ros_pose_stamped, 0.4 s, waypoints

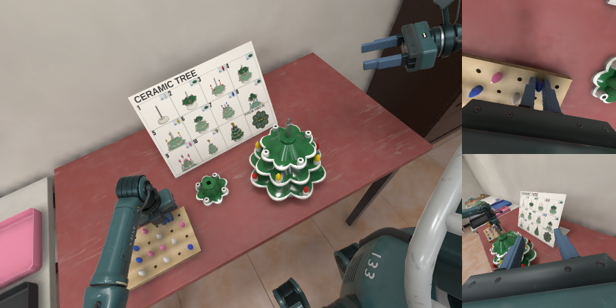R 484 -246 1111, 59 76 -26, 79 -61 0, 56. L 484 390 831, 0 0 -100, 0 -100 0, 14. Base. Camera 128 231 1518, 56 -13 -82, -43 -89 -15
right_pose: {position: {x: 0.4836, y: -0.2458, z: 1.1115}, orientation: {x: -0.711, y: -0.351, z: -0.548, w: 0.268}}
right_gripper: {position: 0.0557}
left_pose: {position: {x: 0.4836, y: 0.3905, z: 0.8312}, orientation: {x: 1.000, y: 0.001, z: 0.000, w: 0.002}}
left_gripper: {position: 0.0140}
base: {forward: 0.0000, left: 0.0000, turn_left: 0.000}

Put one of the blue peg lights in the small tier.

right_pose: {position: {x: 0.4836, y: -0.2459, z: 1.1115}, orientation: {x: -0.711, y: -0.351, z: -0.548, w: 0.268}}
left_pose: {position: {x: 0.4844, y: 0.3910, z: 0.8619}, orientation: {x: 1.000, y: 0.001, z: 0.000, w: 0.002}}
left_gripper: {position: 0.0096}
